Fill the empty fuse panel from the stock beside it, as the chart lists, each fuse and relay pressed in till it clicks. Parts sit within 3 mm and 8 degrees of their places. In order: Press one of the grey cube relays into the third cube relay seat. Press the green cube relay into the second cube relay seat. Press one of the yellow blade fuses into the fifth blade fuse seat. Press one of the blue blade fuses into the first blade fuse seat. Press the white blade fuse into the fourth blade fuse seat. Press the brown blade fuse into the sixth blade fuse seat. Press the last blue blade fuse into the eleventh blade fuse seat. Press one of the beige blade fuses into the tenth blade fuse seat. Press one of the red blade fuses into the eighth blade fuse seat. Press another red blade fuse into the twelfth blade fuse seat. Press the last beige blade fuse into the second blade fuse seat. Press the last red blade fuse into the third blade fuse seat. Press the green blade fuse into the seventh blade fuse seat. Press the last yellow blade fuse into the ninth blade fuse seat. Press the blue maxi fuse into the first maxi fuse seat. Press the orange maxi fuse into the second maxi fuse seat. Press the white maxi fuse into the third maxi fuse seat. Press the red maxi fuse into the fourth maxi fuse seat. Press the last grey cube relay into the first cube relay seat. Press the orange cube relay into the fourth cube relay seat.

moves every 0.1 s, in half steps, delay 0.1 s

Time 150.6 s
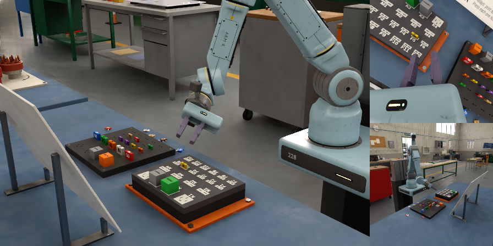C520 R493607526463553424411456513026e550508574

R498506537541464502500
R499508535540466504500
R500510533540466504500
R500512533543464504500
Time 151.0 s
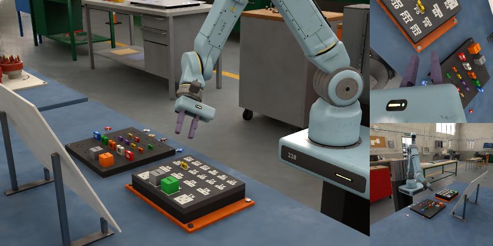C520 R492609534479574436414455475026e552506573

R499514535543462504500
R501516536543462504500
R501520536546462503500
R501522536546462503500
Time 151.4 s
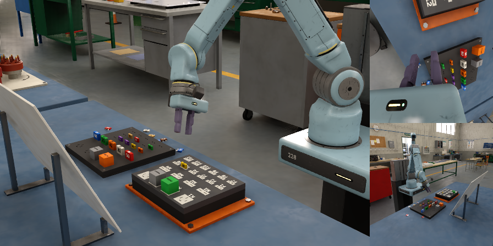C520 R492612543492592463430468436026e553507567

R501526536544460505500
R502530534543462504500
R502532530538468503500
R502534523531474500500
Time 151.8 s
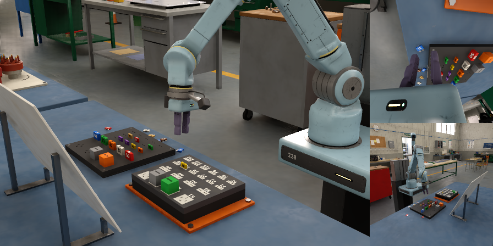C520 R492617550494599488450487414026e552510558

R504534517522480500500
R502530508513490501500
R501520506506496502500
R502510501
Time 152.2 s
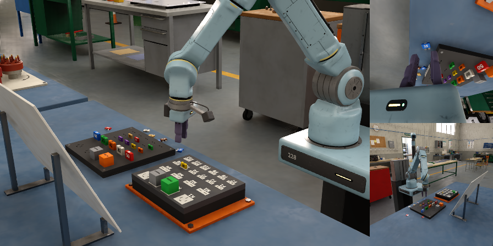C520 R492624553493600501461499408026e550513553

hold
hold
hold
hold
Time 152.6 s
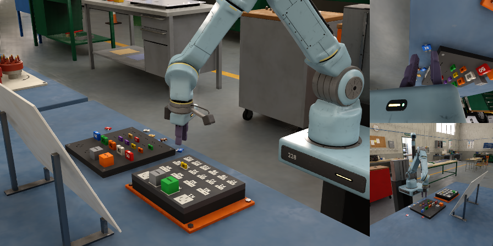C520 R492625553493600502461499408026e550513553

R503504499501500498500
R505508496
R503512495501502498500
R501514498
R500522500
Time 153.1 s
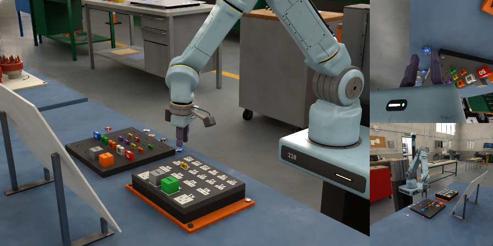C520 R493627553494600502460500408026e549514551

R502526501
R501520503
R501510503
R500504500
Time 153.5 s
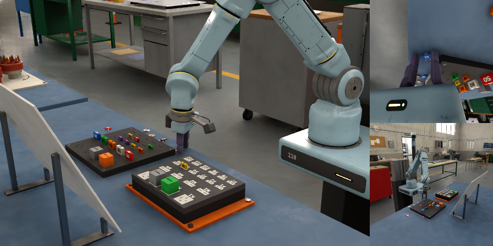C520 R493631553495600502460500408026e546516551

hold
R500500500
hold
R500500500500500500474
hold
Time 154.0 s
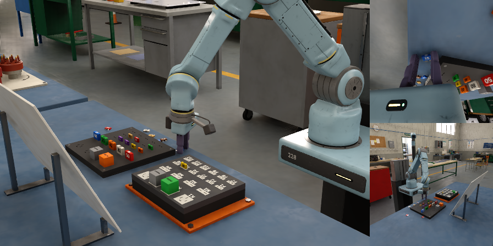C520 R493631553495600502460500408021e546516551

hold
hold
R500498500
R500492500
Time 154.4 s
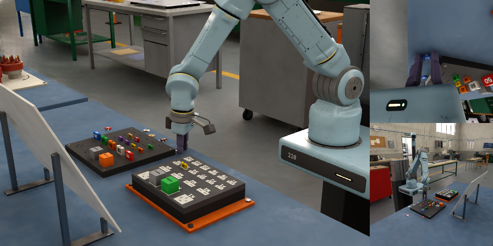C520 R493631553495600502460500408018e546516551

R500482500500498500500
R502466494498488503500
R504452486496476507500
R507446474495458511500
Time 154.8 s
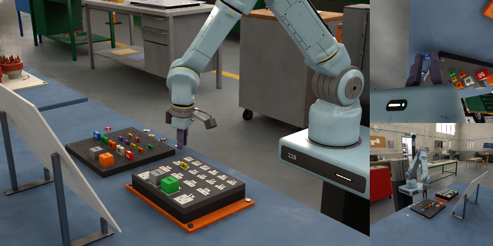C520 R493624552492600500469498405018e551512554

R510452466495444516500
R511462464497440519500
R509466463498440522500
R509472463499440523500
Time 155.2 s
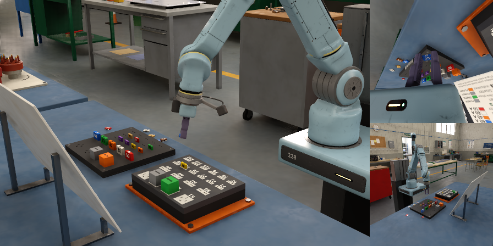C520 R495615544480598491512494401018e559505561

R509476463502440523500
R509478463504442524500
R509480463504442527500
R509480463506442528500
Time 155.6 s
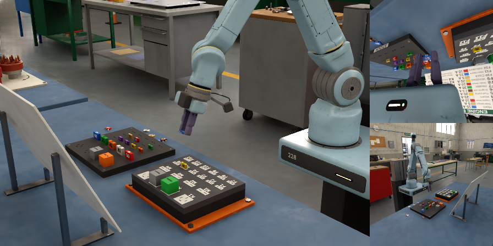C520 R498610536468593482555503416018e563501567

R509482463508444529500
R512484463509446530500
R511486464510448533500
R510486462513448535500
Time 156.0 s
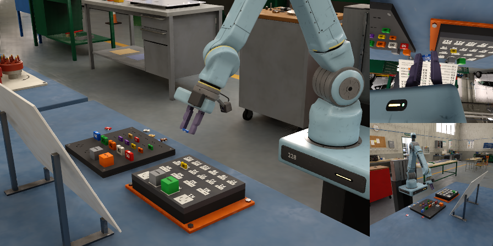C520 R500607528456585472581524447018e566499569

R510488462516450534500
R510488462517450537500
R511490464517452537500
R511490464520452539500
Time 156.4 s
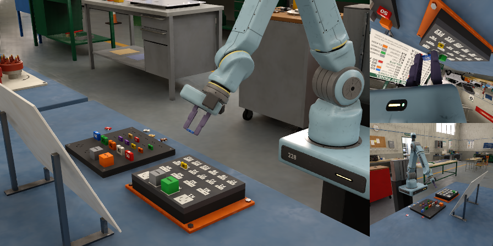C520 R502604520446576463584551483018e570499563

R509490463522454540500
R509492463524458541500
R510494466524460541500e509506463
R511494464525462542500e508508465
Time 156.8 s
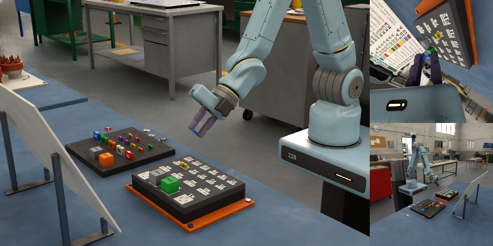C520 R505602512438565456563575520018e573499555

R508496465526464545500
R510496462528464546500
R511496464528466546500
R511498464529468547500
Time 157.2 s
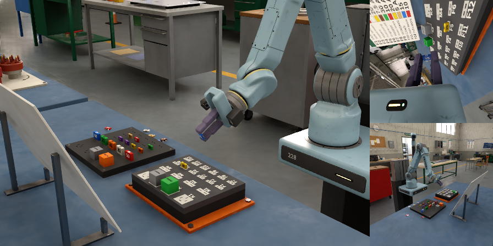C520 R507601505430551449525583549018e575502545

R509500463529472547500
R509502463533474549500
R511502464533476549500
R510504462534476550500
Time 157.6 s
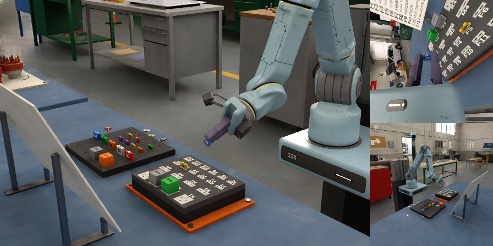C520 R509601497425536445484571569018e578508533

R509506463533480549500
R509508463533482552500
R511512464533484552500
R510518466533488549500
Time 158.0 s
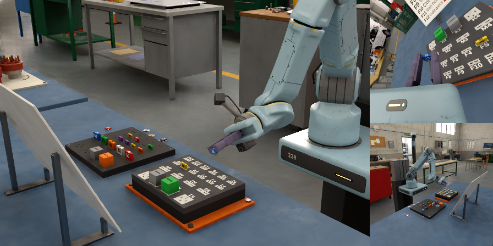C520 R512604488422519441449534579018e581517518

R509522468532490547500
R508526472526492541500
R507530478518496531500
R504530486513498520500e499546464
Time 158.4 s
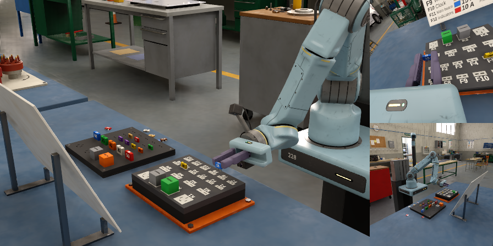C520 R513609483421508439440506580018e585530504

R502524494506498509500e494530480
R500514500502500504500e496518488
R501506498
R500502500
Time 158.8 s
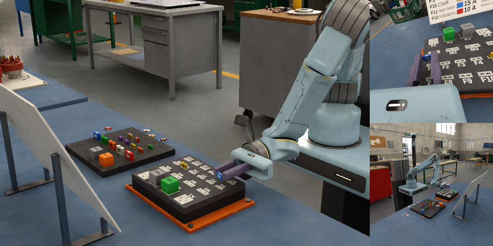C520 R514612482421506439439501579018e585534501

hold
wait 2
R499504502501500498500
R497508501
R497512501
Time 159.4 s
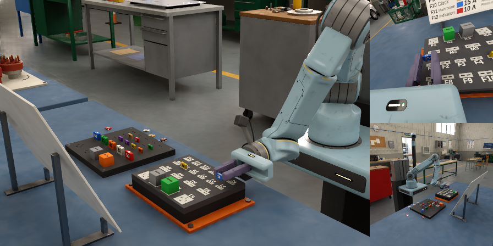C520 R513613482421507439439501580018e584535501

R500514500
R500512500
R500510500
R500510500
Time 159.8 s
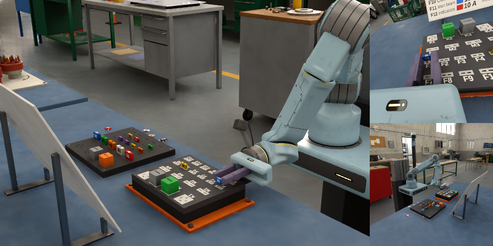C520 R513616482421507439439501580018e583538500

R500512500
R500510500
hold
R500508500
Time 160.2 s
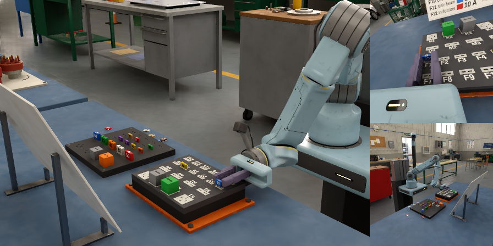C520 R513617482421506439439501579018e583539499

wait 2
R500510500
R500512500
R500514500
R500516500504500498500
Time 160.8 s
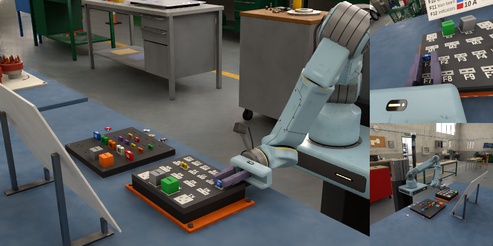C520 R513617482421506439439501579018e583540498

hold
hold
R500504500
R500500500
